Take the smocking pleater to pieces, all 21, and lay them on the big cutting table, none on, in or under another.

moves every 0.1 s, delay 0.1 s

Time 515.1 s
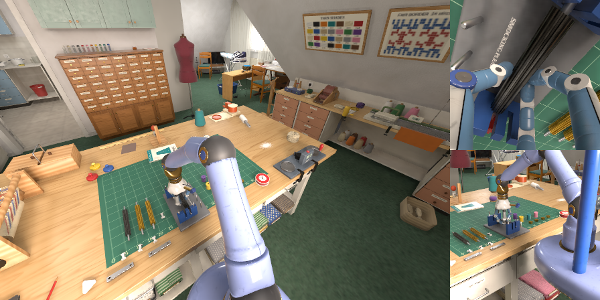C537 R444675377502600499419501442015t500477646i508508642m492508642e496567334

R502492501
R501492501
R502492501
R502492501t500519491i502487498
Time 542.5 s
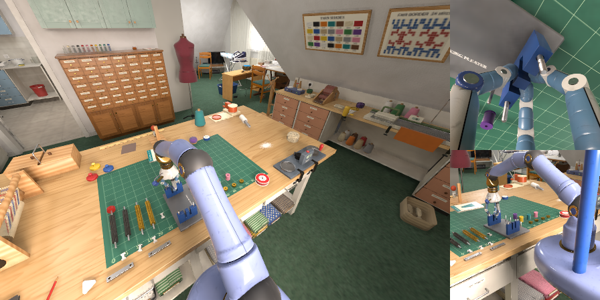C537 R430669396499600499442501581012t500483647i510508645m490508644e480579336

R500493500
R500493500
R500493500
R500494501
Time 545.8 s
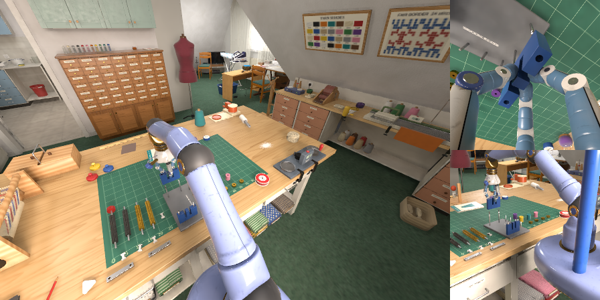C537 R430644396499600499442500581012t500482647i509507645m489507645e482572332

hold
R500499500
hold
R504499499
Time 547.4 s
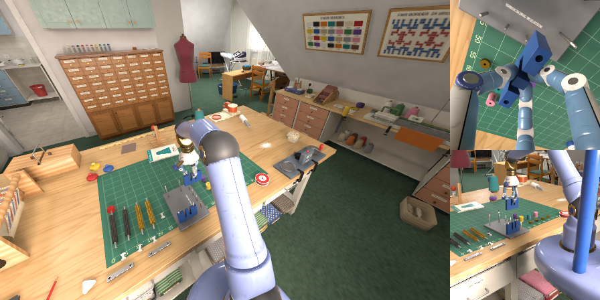C537 R462647396499600498444501583012t500482647i510507645m489507645e500558327

R540503498500501499500e521492495
R539503498
R537504498499501499500
R537504499
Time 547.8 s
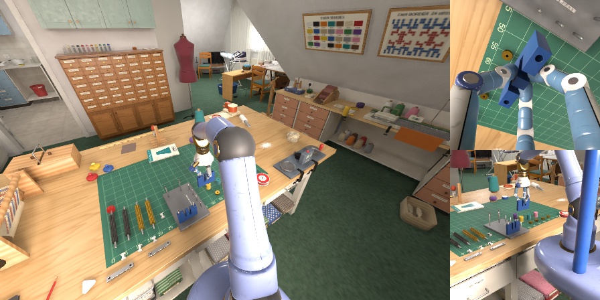C537 R479648396500600498445502583012t500482647i510507645m489507645e508555325

R538504500
R539503499500501500500t501522488i490484491m506491496
R539502499
R539503499499501499500
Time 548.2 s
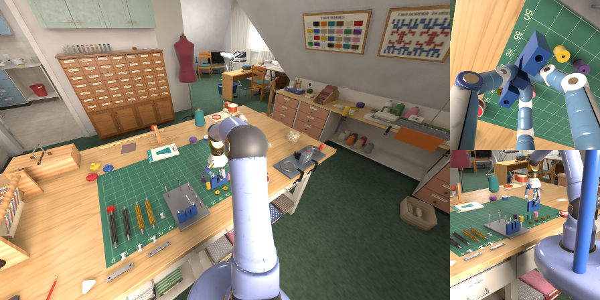C537 R495650395500600497446502584012t500482647i510507645m489507645e515553323

R539504499499501499500
R539505500
R538506500500501499500
R535512500
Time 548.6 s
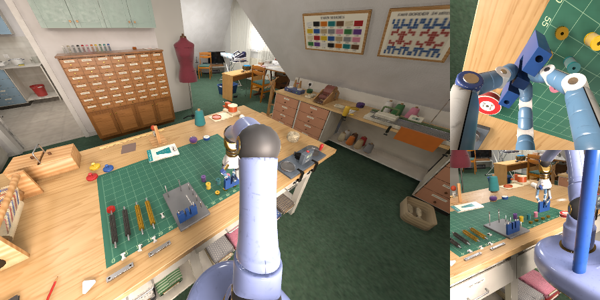C537 R512652395500600497446503584012t500482647i510507645m489507645e520553324

R531518499
R523523499
R516525500
R510525500500501500500
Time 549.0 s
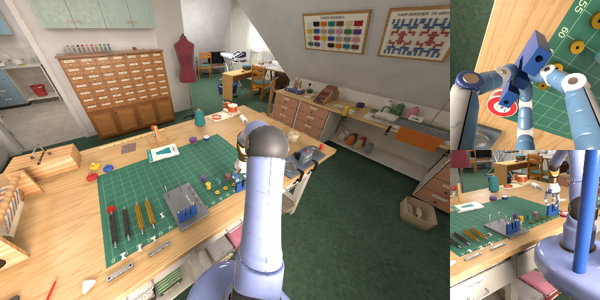C537 R524661395501600497447503585012t500482647i510507645m489507645e525556327

R506522500
R502518500500500500500
R500515500
R499510500
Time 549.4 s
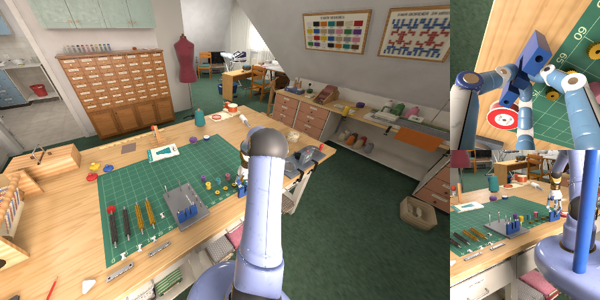C537 R526671395501600496447504585012t500482647i510507645m489507645e526560331

R499506499
hold
hold
hold
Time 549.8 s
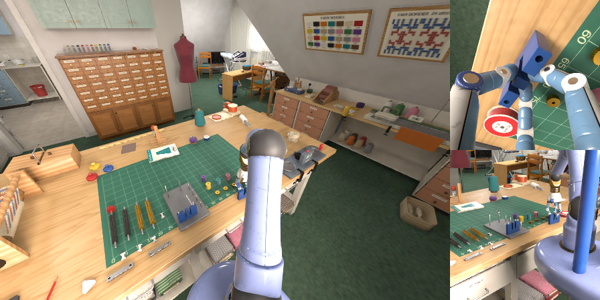C537 R526673395501600496447504585012t500482647i510507645m489507645e526561331

R500500500
R500502500
R500502501
R500502500
hold
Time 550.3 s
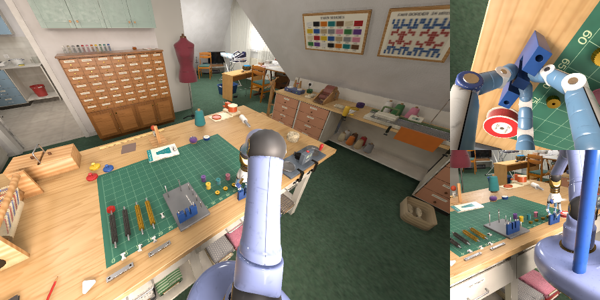C537 R526674395501600496447504585012t500483647i510507645m489507645e526561332

hold
R500501500t500517492i491491494m505494497
Rt500506497i497496498m501497499
Rt500499500i501500500m499500500
Rt500499500i501500500m499500500
Rt500498500i502500500m498501500
Rt500498500i502501500m498501500
Rt500495499i507503500m494503500
Rt500490499i515507501m488506501
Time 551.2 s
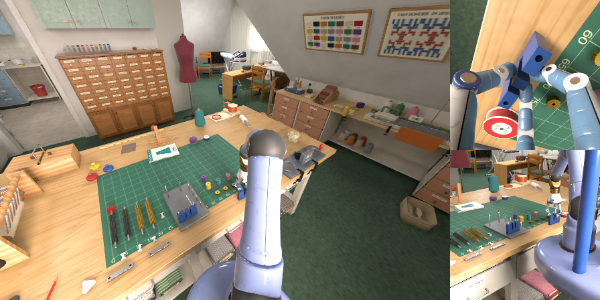C537 R526674395501600496447504585018t500479647i512509645m487509645e526561332

Rt500492499
Rt500495500i509504501
hold
hold
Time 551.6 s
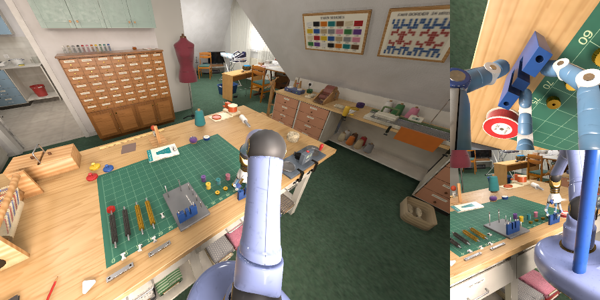C537 R526674395501600496447504585042t500470646i525515646m476515646e526561332

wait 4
R500497500
R500492500
R500485500
R498479500
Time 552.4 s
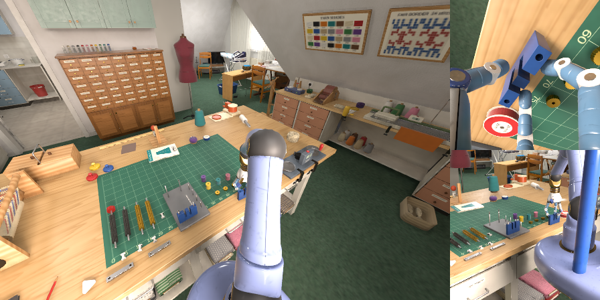C537 R526672395501600496447504585042t500470646i525515646m475515646e526560330

R491474497
R482473493
R472479486500499500500
R465487482
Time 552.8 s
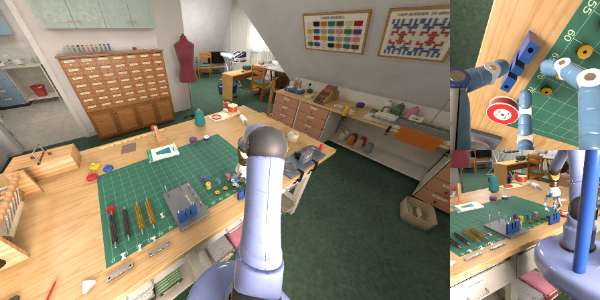C537 R520661393501600497447503585042t500470646i525515646m475515646e522554324

R462491480500499501500
R461491480500499501500
R461491480500498501500
R461491481
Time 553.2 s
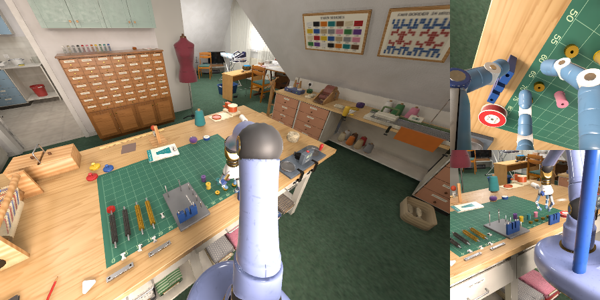C537 R504657385500600498446502584042t500470646i525515646m475515646e516549317

R461492481500499500500
R461492481500499500500
R461493481500499501500
R461493482500499501500
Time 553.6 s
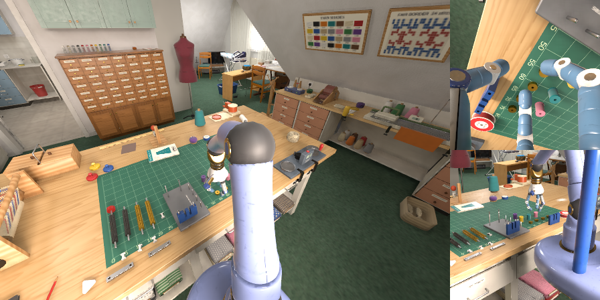C537 R487654376500600498444502583042t500470646i525515646m475515646e510546312

R461495481500498501500
R460497481
R460498482
R460499482
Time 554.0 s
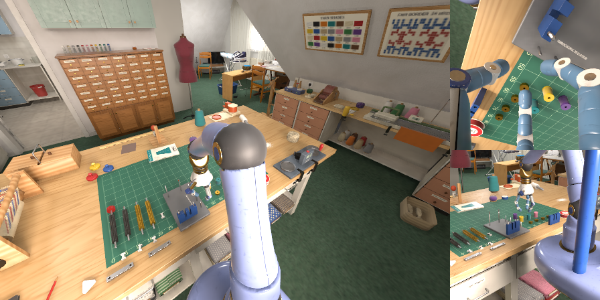C537 R470652368500600499443501582042t500470646i525515646m475515646e505545309

R463505483500499500500
R467512485
R478519491
R492522497e495507512
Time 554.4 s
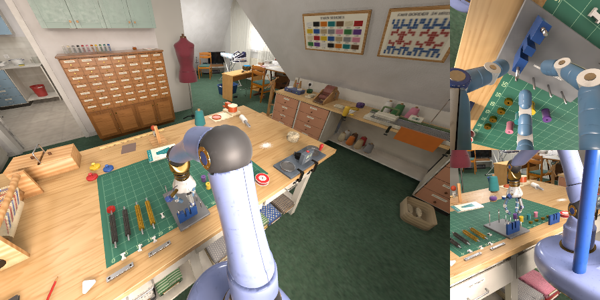C537 R455655362500600499442501581042t500470646i525515646m475515646e499547310

R499518500
R500513500
hold
hold
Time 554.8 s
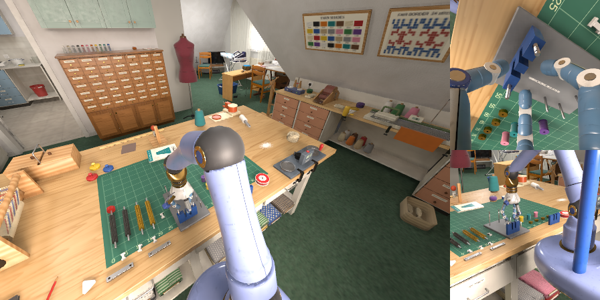C537 R454663361500600498442501581042t500470646i525515646m475515646e498549314

hold
hold
R502506501t500502500i499499500m501499500
R503512501t500504499i496497499m505497499
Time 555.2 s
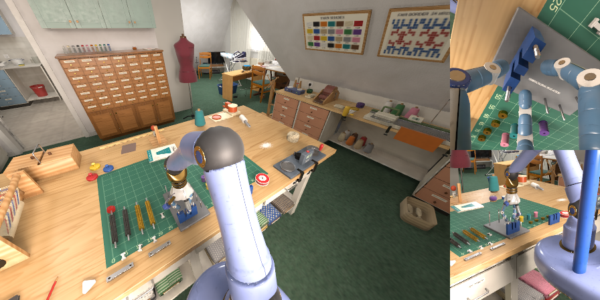C537 R454663361500600499442501581042t500470646i525515646m475515646e497549314

R502513501t500501500i499499500m501499500
R500511500t500505499i494496498m506496498
R500509500t500499501i501501501m498501501
R500507500
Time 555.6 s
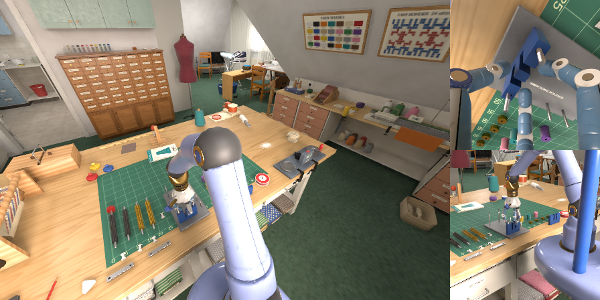C537 R455668362500600498442501581034t500474646i522512645m479512646e496551316

R500505500
R500504500
hold
hold
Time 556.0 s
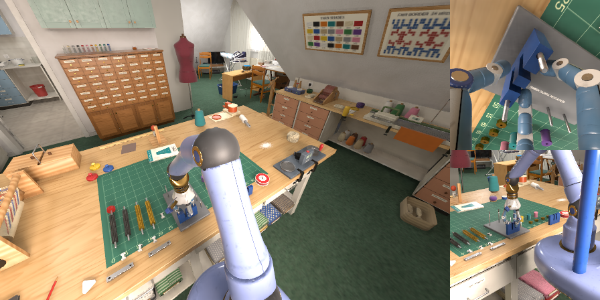C537 R455670362500600499442501581039t500472647i524514647m476514647e496552317

hold
Rt500506500i495497500m505497500
Rt500512500i490494500m510494500
Rt500513500i489494500m511494500
Rt500503499i497498499m503498499
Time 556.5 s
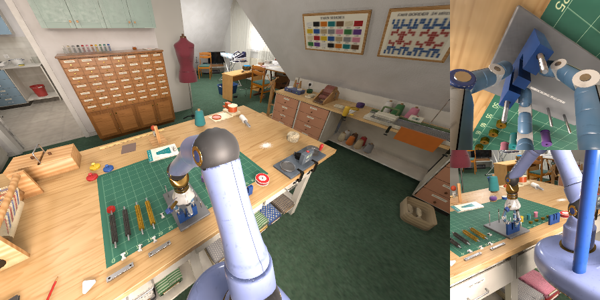C537 R455670362500600499442501581026t500480647i518511647m481511647e496552317

Rt500506496i493495495m508495495
Rt500512493i488491492m513491491
Rt500517491i484489490m517488489
Ri488491493m511490493
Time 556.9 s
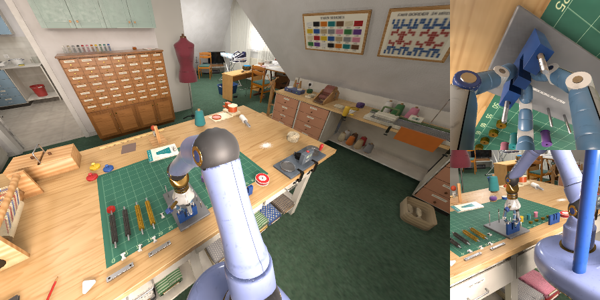C537 R455670362500600499442501581014t500482646i512508644m490508643e496552317

Rt500515493i491492495m505493497
Rm505492497
Rt500515493i491491494
Rt500516492i491490493m506491495
hold
Rt500517492i490489493m506490495
Ri490488493m506489495
Rt500518491i490488492
R500497500t500517491
R500496499
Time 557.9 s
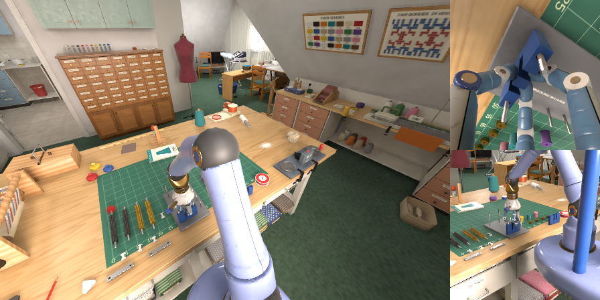C537 R455670362500600499442501581013t500482646i511507644m491507644e496552317

R500495500
R500494500i491488493m505489495
R500493500
R500493500
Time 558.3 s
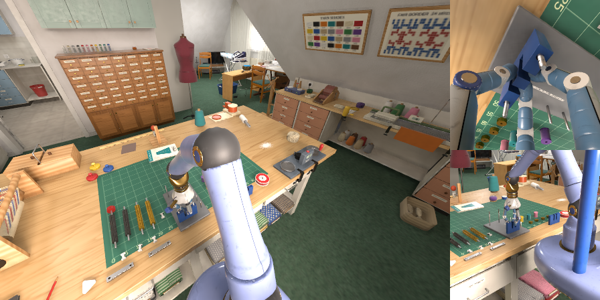C537 R455668362500600499442501581013t500482646i511507644m490506644e496551316

R500493500
R500494500i492487493m504489496
R500495500
R500496500
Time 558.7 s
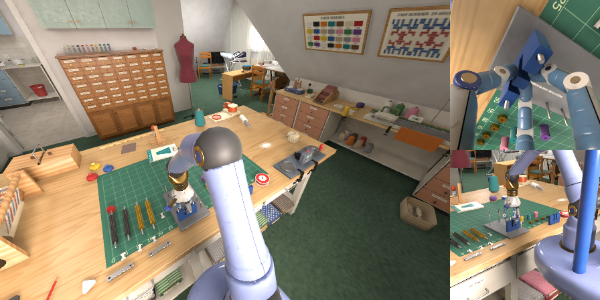C537 R455666362500600499442501581013t500481646i511507644m490506644e497550315

hold
Rt500518490m503489495
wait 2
R500497500i493487493m502489496
R500494500
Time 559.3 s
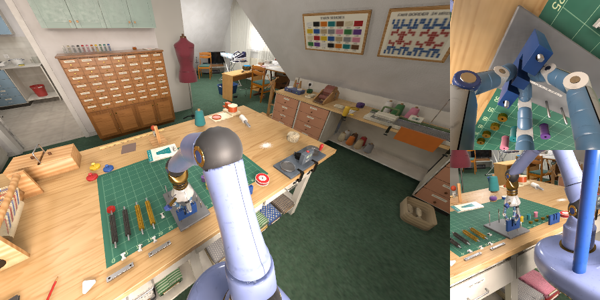C537 R455665362500600499442501581013t500481646i511506644m490506644e497550315

R500491500
R501490500
R501489500
R500488499t500519490i494487494m501490497
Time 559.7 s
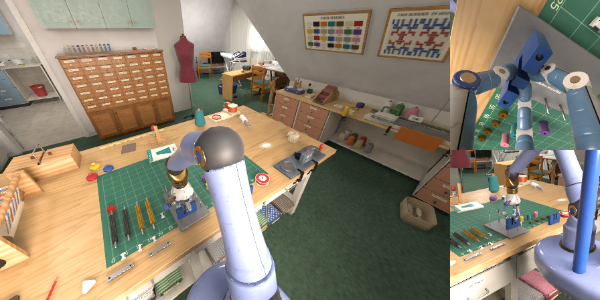C537 R455662362500600499442501581013t500481646i512506644m490505644e498548313

R500488499
R500487499
R500487500
R501487500
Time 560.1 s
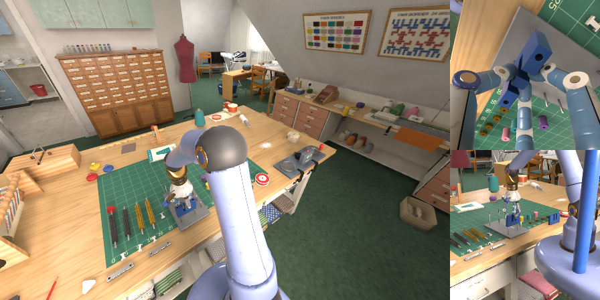C537 R455657361500600499442501581013t500481646i512506644m490506644e499547310

R500488500
R500488499
R500488499
R500488500
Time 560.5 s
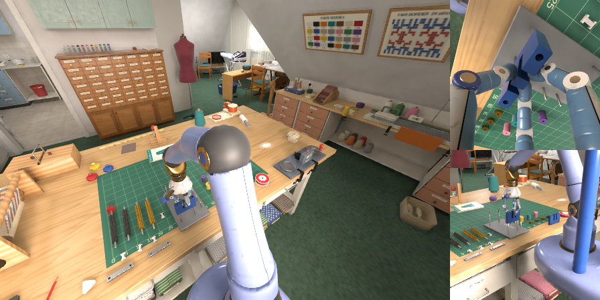C537 R455652361499600499442501581013t500481646i512506644m489505644e500545308

R500487500
R500487500
R500489500
R500490501t501520489
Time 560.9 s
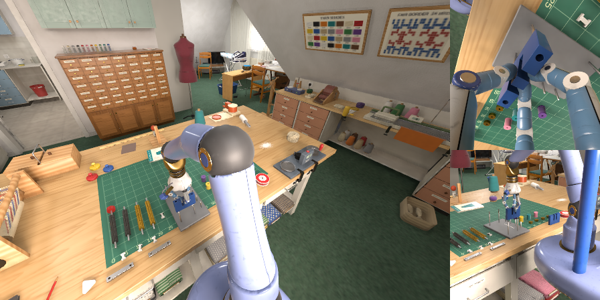C537 R455647361500600499442501581013t500481646i512506644m489505644e501544306

R503489502
R509489504
R517494506500501500500
R524500509
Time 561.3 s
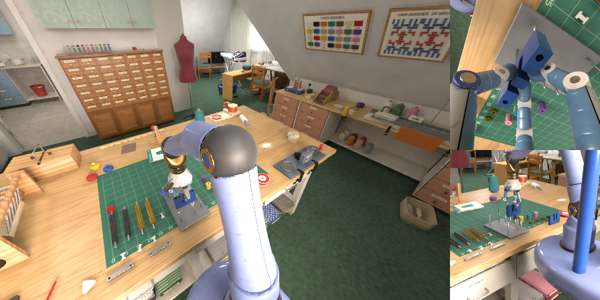C537 R457643363499600499442501581013t500481646i512506644m489505644e503543304

R529502511499501500500
R532502512499502499500
R532503512
R531504513500502499500
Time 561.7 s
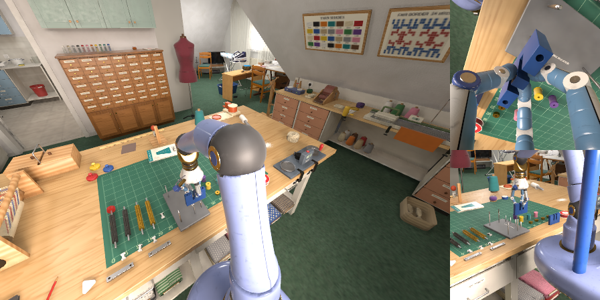C537 R470644367500600498444502583013t500481646i512506644m489505644e507543305

R531504513
R532504513500502500500
R531504512
R531506512499501499500
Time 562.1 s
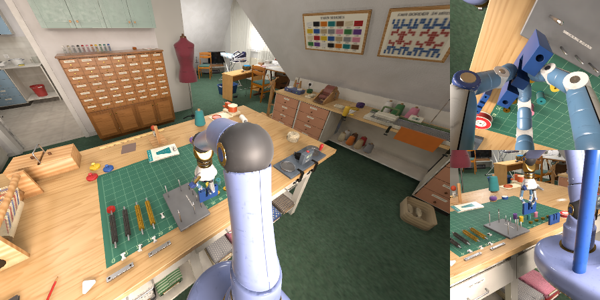C537 R483646373500600498446502584013t500481646i512506644m489505644e510544307

R529511511499501499500
R526517510
R520523507
R514527505
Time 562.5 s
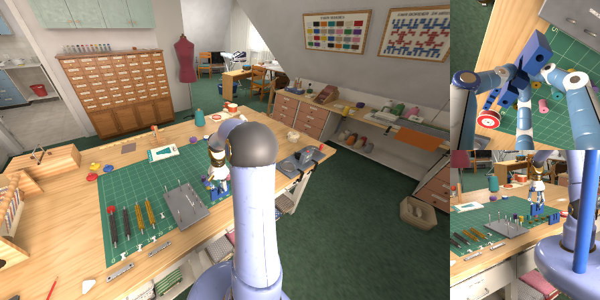C537 R495652377500600496447503585013t500481646i512506644m489505644e513546313

R509528503
R507528501500501500500
R504525501
R502522501e503508513
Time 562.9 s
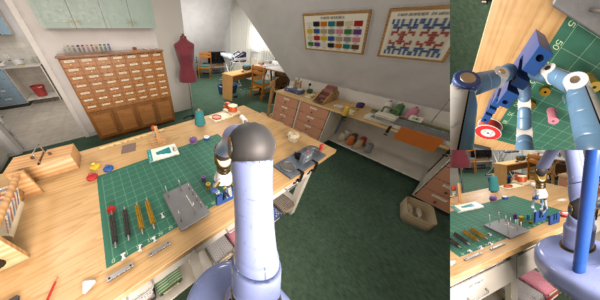C537 R499665378500600496447504585013t500481646i512506644m489505644e513550319

R501518501
R501514500
R500509499
R500505500
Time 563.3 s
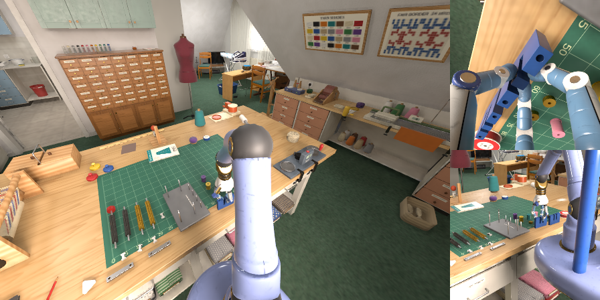C537 R499673379500600496447503585013t500481646i512506644m489505644e514553323

R500503500
hold
hold
hold
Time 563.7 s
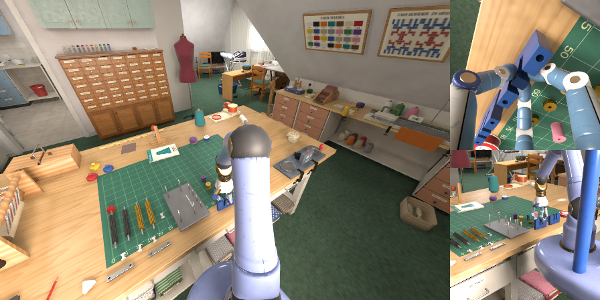C537 R499674379500600496447503585013t500481646i512506644m489505644e514553324

R501500500
R501501500
R500502499
hold
hold
